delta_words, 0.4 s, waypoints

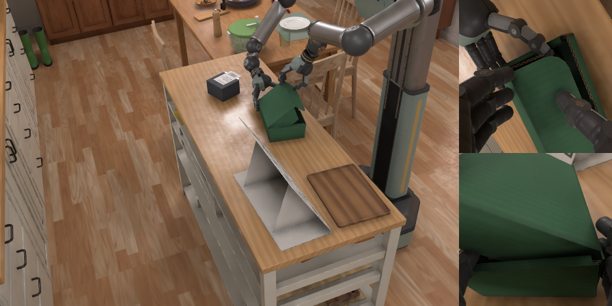R 102 1187 1834, 33 31 -89, -94 22 -27, 120, tips 0 -69 145, 23 68 147, 0 69 147, -23 70 146. L 183 1094 1808, -44 88 19, 80 48 -36, 43, tips 0 31 144, 23 -30 147, 0 -30 147, -23 -31 146. Base. Camera 1259, -4 63 78, 100 7 0

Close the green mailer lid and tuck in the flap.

R left 1 away 6 ccw 5 tipright 1 close 9t500499500i500499500m500499500r500494502 L left 13 down 16 near 3 tipaway 1 tipleft 2 open 7t500507501i500500500m500499500r500500500 B500500500
